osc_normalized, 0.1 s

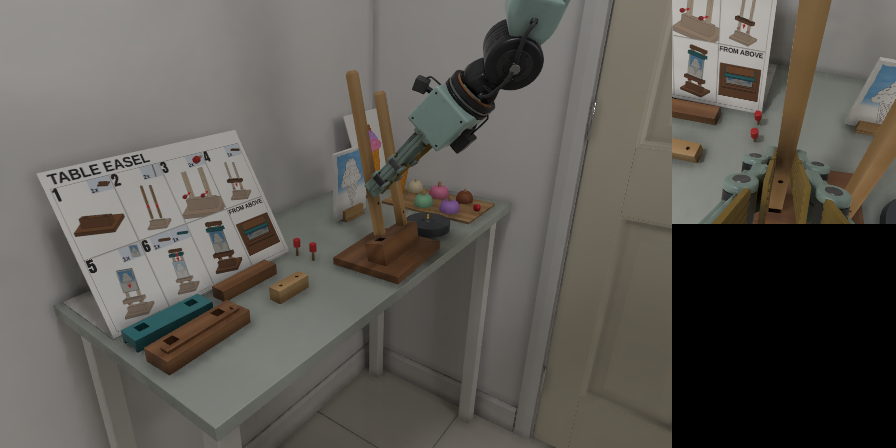R 768 -244 187, 68 4 -73, 6 -100 0, 17. Camera 254 526 486, 59 -71 -39, -78 -63 -2

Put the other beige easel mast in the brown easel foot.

[-0.006, 0.003, -0.022, 0.000, 0.000, 0.000, 1.00]
